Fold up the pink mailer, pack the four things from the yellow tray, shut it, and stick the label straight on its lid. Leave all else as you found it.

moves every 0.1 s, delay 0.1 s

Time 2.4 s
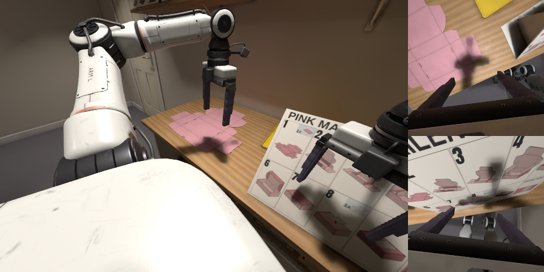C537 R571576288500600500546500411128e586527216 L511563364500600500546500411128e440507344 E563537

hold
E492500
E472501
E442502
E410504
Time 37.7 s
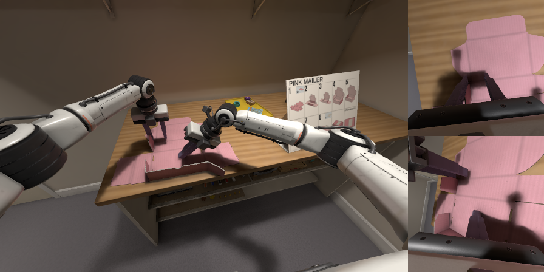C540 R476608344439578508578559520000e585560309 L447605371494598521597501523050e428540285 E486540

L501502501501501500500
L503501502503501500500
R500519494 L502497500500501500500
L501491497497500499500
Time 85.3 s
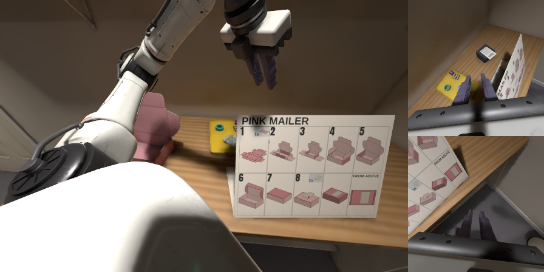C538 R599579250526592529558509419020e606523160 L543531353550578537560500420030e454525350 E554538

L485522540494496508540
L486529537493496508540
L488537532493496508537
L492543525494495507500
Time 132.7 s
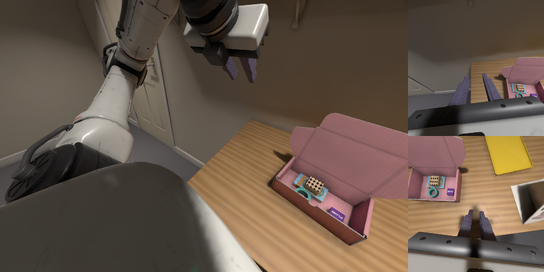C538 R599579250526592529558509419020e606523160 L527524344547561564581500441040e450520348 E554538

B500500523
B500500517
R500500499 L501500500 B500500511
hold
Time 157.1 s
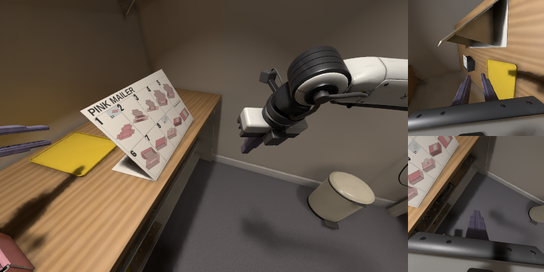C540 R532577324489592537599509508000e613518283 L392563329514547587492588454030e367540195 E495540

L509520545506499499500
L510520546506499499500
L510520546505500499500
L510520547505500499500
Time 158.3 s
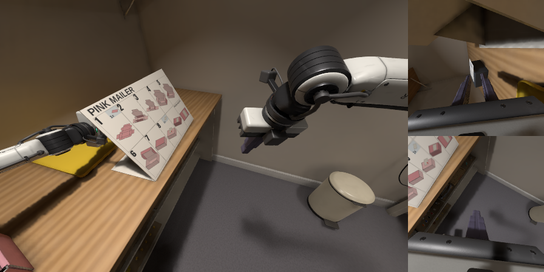C540 R532577324489592537599509508000e613518283 L408585389516528595495596473030e374551256 E495540

L515513544503499499500
L512510536503499500500
L509507526502499500500
L504503514
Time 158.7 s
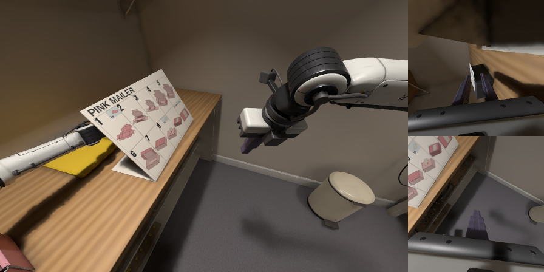C540 R532578324489592537599509508000e613518283 L414591405516524596496597476030e386558269 E495540

hold
hold
L500500500
hold
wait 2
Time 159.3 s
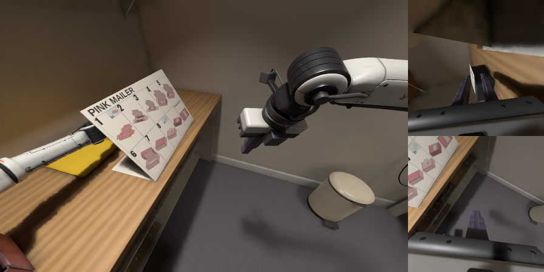C540 R532578324489592537599509508000e613518283 L414591406515524596496597476030e387559270 E495540

L500501499
hold
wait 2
L502500509
L503500519
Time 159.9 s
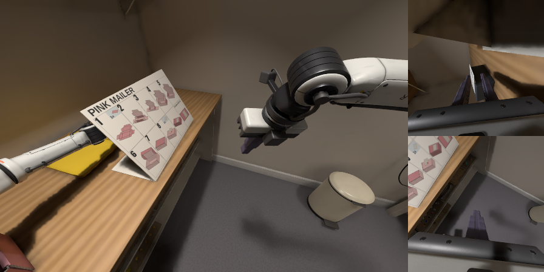C540 R532578325489592537599509508000e613518283 L414591407515524596496597476030e388559271 E495540

L504500521
L503499519
L503498517
L502500514
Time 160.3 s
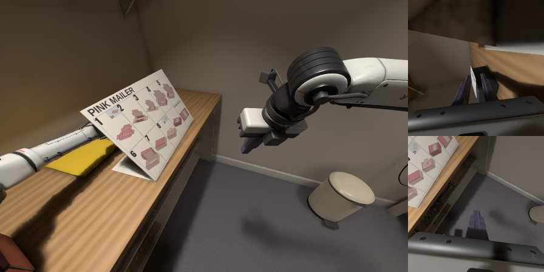C540 R532578324489592537599509508000e613518283 L416591416515524596496597476030e396557279 E495540

L501500508
hold
L500500500
hold
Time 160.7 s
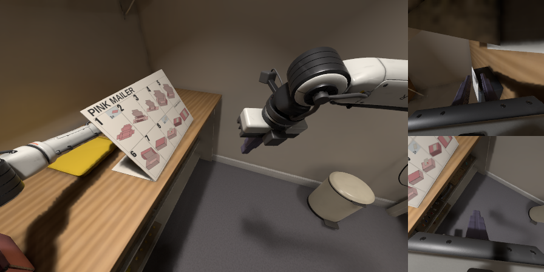C540 R532578324489592537599509508000e613518283 L417591418515524596496597476030e399556281 E495540

L500500500500500500470
hold
hold
hold
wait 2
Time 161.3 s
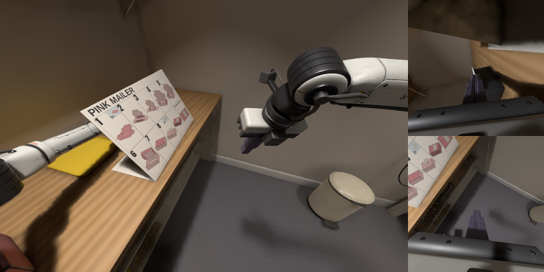C540 R532578325489592537599509508000e613518283 L417590419515523596496597477000e399556281 E495540

hold
hold
L500503500
L502495498
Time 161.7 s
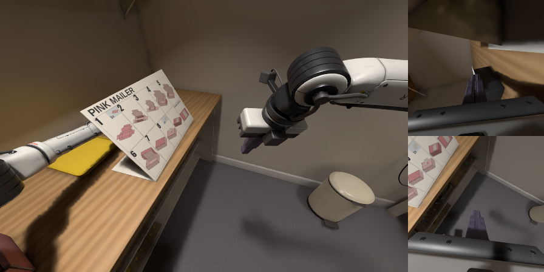C540 R532578325489592537599509508000e613518283 L417590419515523596496597477000e399556281 E495540

L504485495
L504471487
L498466479
L492474468
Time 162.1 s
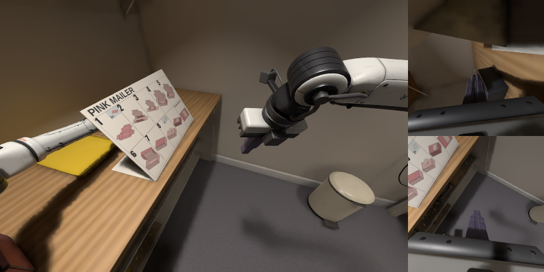C540 R532578324489592537599509508000e613518283 L418581415515524596496597477000e390548277 E495540

L488483460500502500500
L486489455
L485494453500502500500
L486495453
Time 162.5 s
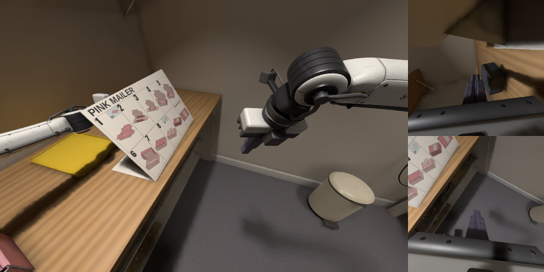C540 R532578324489592537599509508000e613518283 L412573394516524596496597477000e375544259 E495540

L486495454501502500500
L486496454501503500500
L486495453
L486494452500502500500
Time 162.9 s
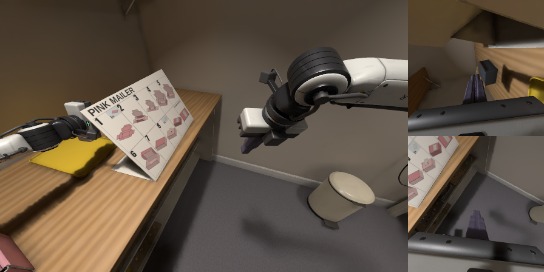C540 R532578324489592537599509508000e613518283 L405571373518523596495597478000e366543239 E495540

L485495452500502500500
L485495454500502500500
L487495457500502499500
L490496465501502499500
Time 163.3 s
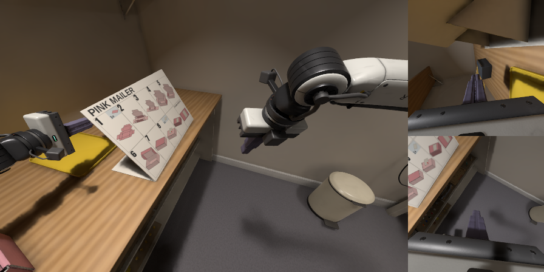C540 R532578324489592537599509508000e613518283 L400569354520523595495597478000e363539217 E495540

L493498474501502500500
L496499487
hold
L500500500
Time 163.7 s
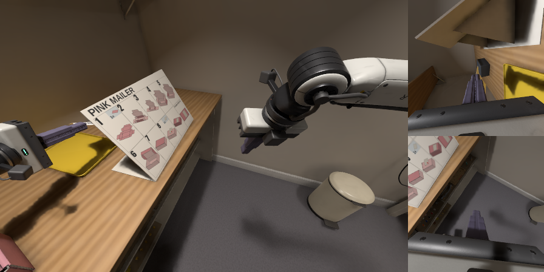C540 R532578325489592537599509508000e613518283 L397568345522522595495598479000e364538210 E495540

hold
hold
hold
B499500505
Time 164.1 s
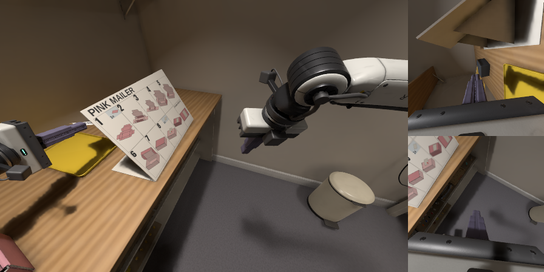C540 R532578324489592537599509508000e613518283 L397568345522522595495598479000e364538210 E495540

B498500513
B498500522
R499500500 L499501499 B497500530
B497500538
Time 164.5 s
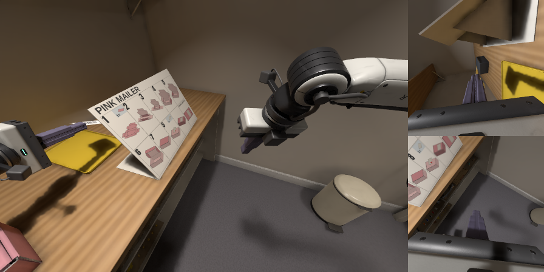C540 R532578324489592537599509508000e612518284 L397568345522522595495598479000e364538207 E495540

L499499499 B496500546
B495500554
B495500560
B494499565
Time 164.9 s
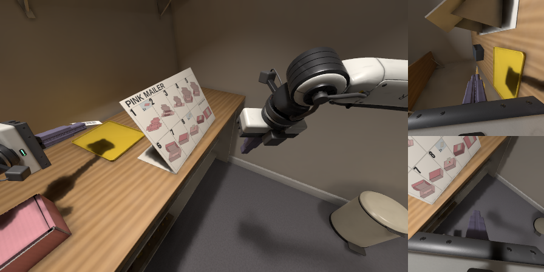C540 R532578325489592537599509508000e611518285 L397568345522522595495598479000e364538205 E495540

R499500500 L499501500 B494499570
B493499574
B493500577
B493500578
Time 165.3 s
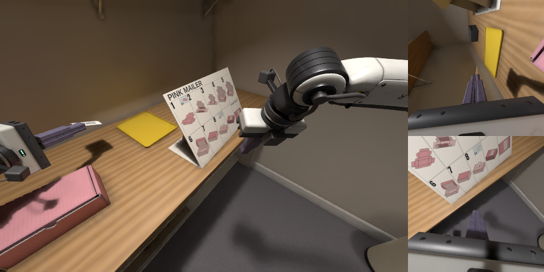C540 R532578324489592537599509508000e610518286 L396568345522522595495598479000e364538204 E495540

B493500579
B493499578
B493499577
B494499575
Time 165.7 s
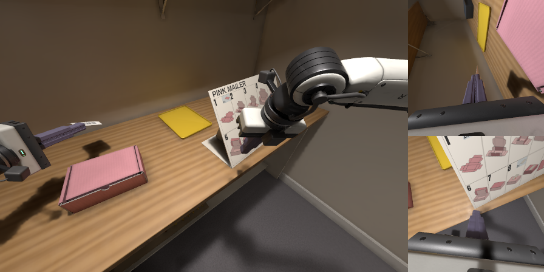C540 R532578324489592537599509508000e610518286 L396568345522522595495598479000e364538205 E495540

B494500572
B494500567
B494500562
B495500556
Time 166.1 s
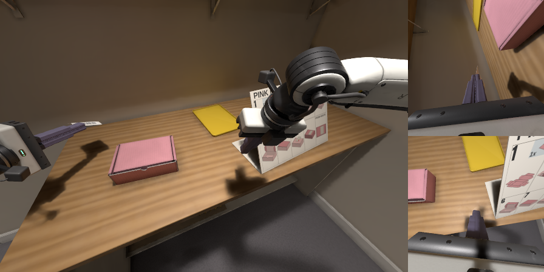C540 R532578324489592537599509508000e611518285 L396568345522522595495598479000e364538206 E495540

L501500501 B496500550
L501500501 B497499542
R501500500 B497499534
B497500525
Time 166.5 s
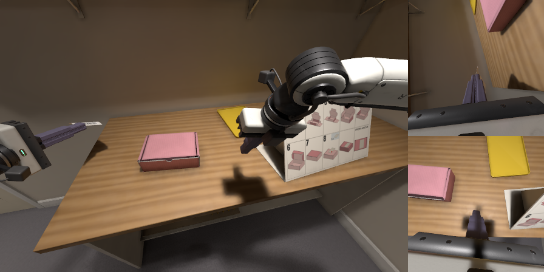C540 R532578324489592537599509508000e612518284 L397568345522522595495598479000e364538208 E495540

B498500517
R501500500 L501500501 B500500508
hold
hold
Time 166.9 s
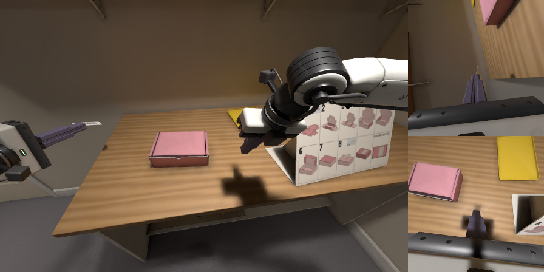C540 R532578324489592537599509508000e613518283 L397568345522522595495598479000e364538210 E495540

hold
R489499507500500501500 L519502499500506499500
R480499514499501502500 L536505499500511497500
R481499514499501502500 L535505500499511497500
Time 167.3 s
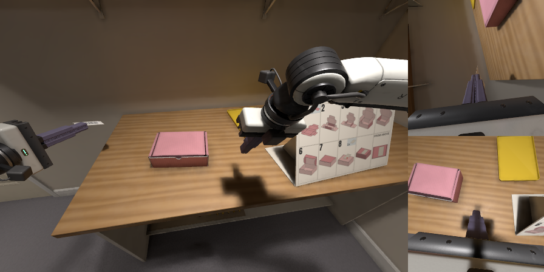C540 R529577327488592537599510508000e609518286 L403568345528522593495598479000e363538212 E495540

R485499511 L528503500500509498500
R487499509500500502500 L526503499500508499500
R487499509 L525503499499508498500
R483499512500501502500 L531505499499511497500
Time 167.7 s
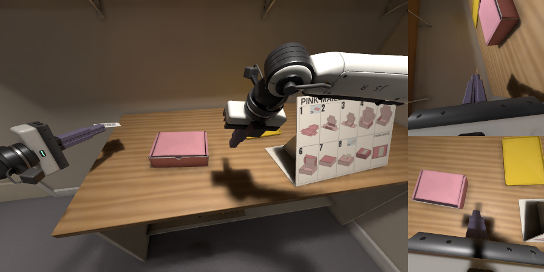C540 R522577332486592536599513507000e604518290 L417570345543520588495598479000e363539216 E495540

R475498518500501503500 L543507499499515497500
R469498522500501503500 L551508499499517497500
R468499523500501504500e484500510 L554507498499517496500e504522527
R469499522499501504500 L554507497499517496500
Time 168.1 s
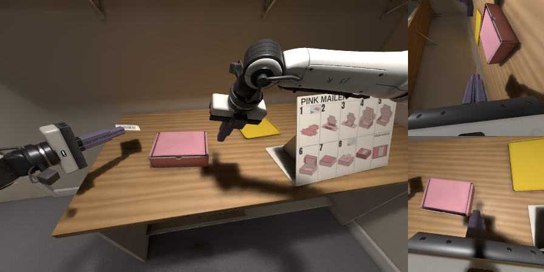C540 R511576340483592536598516505000e593517296 L435573344561519577495598480000e364544227 E495540

R469498521499501503500 L558508496499519495500
R469498521500501503500 L555506497499518495500
R473498520500501503500 L552506495499517496500
R477498517500500503500 L546506495500515497500
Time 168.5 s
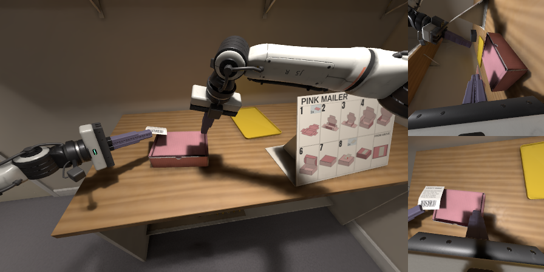C540 R497576349479592534598521503000e580518301 L460576343581515557496598479000e369554242 E495540

R480499514501500503500 L536505497500512498500
R486499509 L523503498500508498500
R494499504 L509501499
L502500499
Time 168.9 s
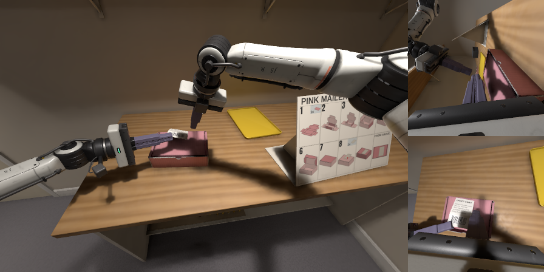C540 R490575354476591534597524503000e574519302 L473578341589512543497598480000e373558250 E495540

hold
hold
hold
hold
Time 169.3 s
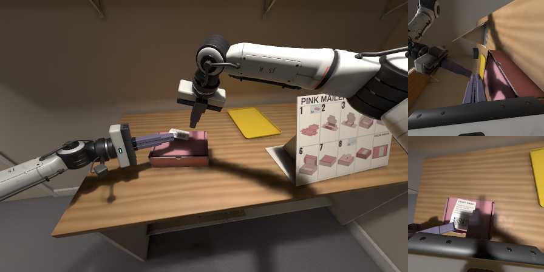C540 R490575354476591535597524503000e575519302 L473577341589512544497598480000e373558250 E495540

L499500501
hold
hold
hold
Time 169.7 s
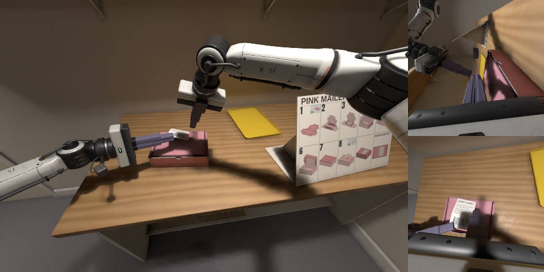C540 R490575354476591535597524503000e575519302 L473577342589512544497598480000e373558250 E495540

R489509510498500500500 L502508499
R477519519497500500500 L503516498
R471526522496499500500 L500520498
R473525521497499500500 L499519497
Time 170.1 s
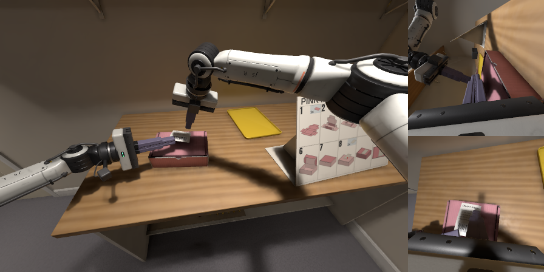C540 R480584362476593529597524503000e563524305 L474584341589512544497598480000e374561250 E495540

R483523514 L499517497
R493521506 L499515497
R499519502 L499509498
R500517500
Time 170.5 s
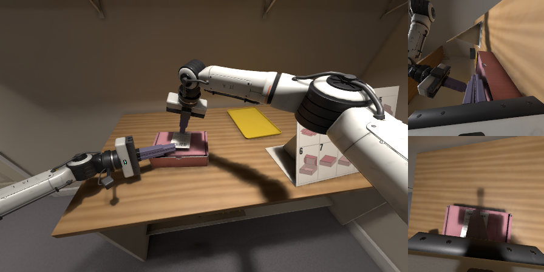C540 R477592365476593529597524503000e556529305 L473589340589512544497598480000e374564248 E495540

R500510500 L500500500
R500509500499500500500
hold
hold
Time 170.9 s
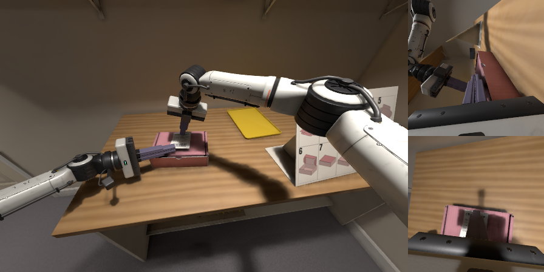C540 R477592365475592529597525503000e557530306 L473589340589512544497598480000e374564249 E495540

R500508500 L500500500499500500514
L500500500499500500509
hold
L500501500500501500500
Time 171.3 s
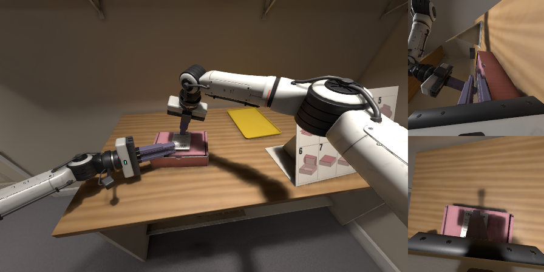C540 R477592365475592529597525503000e557530306 L473589340589512544497598479014e374564249 E495540

hold
hold
hold
hold
